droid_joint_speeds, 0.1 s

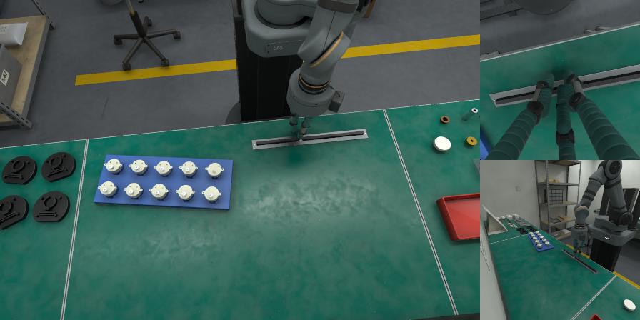R joints -64 93 23 135 -7 26 -65, 361 12 825, 0 0 -100, -49 87 0, 18. Torso joints 693. Base. Camera 754 -163 1528, -42 0 -91, 10 99 -4

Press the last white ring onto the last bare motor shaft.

[0.01, -0.03, 0.02, -0.03, -0.01, 0.02, 0.01, 0.86, 0.000, 0.000, 0.000, 0.00]
